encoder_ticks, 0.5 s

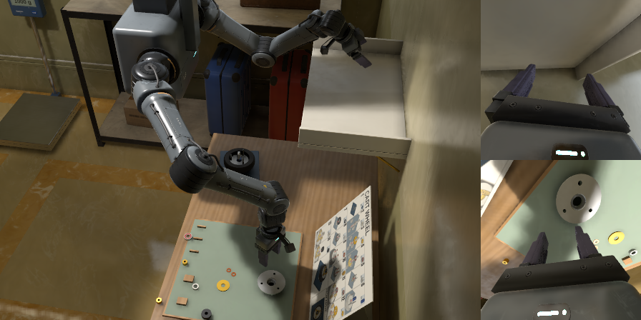R joints 80 59 -121 91 -51 -5 -28, 422 -411 84, 0 0 -100, -51 -86 0, 54. L joints 46 12 -18 97 -27 -107 41, 663 243 463, 59 38 -71, -22 93 31, 94. Torso joints 620. Base. Camera 529 -1406 1459, -14 71 -69, 98 18 -2
2956,2715,676,3079,1470,1988,1728,54,2568,2188,1840,3154,1737,827,2520,94,620,0,0,2048

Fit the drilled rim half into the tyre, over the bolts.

2953,2722,665,2969,1488,2055,1586,54,2568,2188,1840,3153,1737,827,2520,94,620,0,0,2048
